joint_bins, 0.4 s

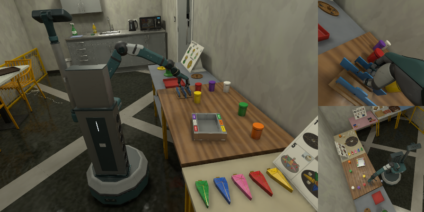R joints 77 27 93 23 0, 212 -609 65, 0 0 -100, 22 -98 0, 18, tips 15 31 124, 21 63 125, 4 63 125. Torso joints 472. Base. Camera -1163 -548 691, 86 9 -50, 7 -100 -6

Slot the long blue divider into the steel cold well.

128 128 128 128 128 18 128 132 128 128 123 128 128 123 128 128 128 128 128
